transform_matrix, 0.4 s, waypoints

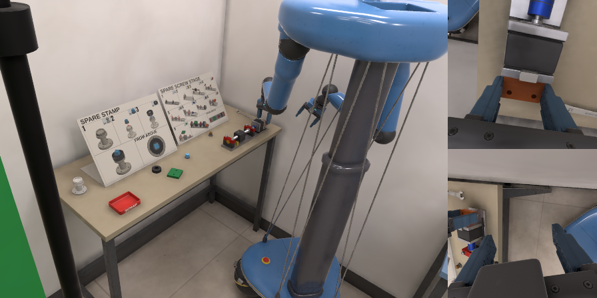R 392 -66 992, 43 20 -88, -52 -74 -42, 84. L 559 102 903, 0 0 -100, 78 62 0, 53. Base. Camera -1096 749 1782, 82 -21 -53, -20 -98 8
right matrix: 0.737 -0.524 0.427 0.392 -0.643 -0.739 0.202 -0.066 0.209 -0.423 -0.881 0.992; gripper: 0.084
left matrix: -0.624 0.781 0.003 0.559 0.781 0.624 0.000 0.102 -0.002 0.002 -1.000 0.903; gripper: 0.053
base: 0.000 0.000 0.000

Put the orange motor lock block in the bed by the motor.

right matrix: 0.737 -0.523 0.428 0.392 -0.642 -0.740 0.202 -0.065 0.211 -0.423 -0.881 0.992
left matrix: -0.624 0.781 0.003 0.554 0.781 0.624 0.000 0.108 -0.002 0.002 -1.000 0.902; gripper: 0.043
